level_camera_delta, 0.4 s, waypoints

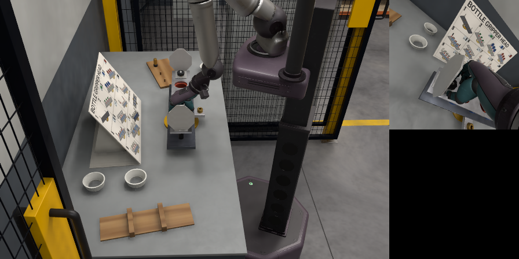R -49 884 1143, 0 100 0, -100 0 2, 21, tips 14 22 124, 16 71 125, 6 45 70, -10 42 62, -22 41 56. Base. Camera 1033, 0 63 77, 100 0 0

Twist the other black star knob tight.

R500499500500500500487t480509500i518490500m500500499r500500500l501500499 B499500500
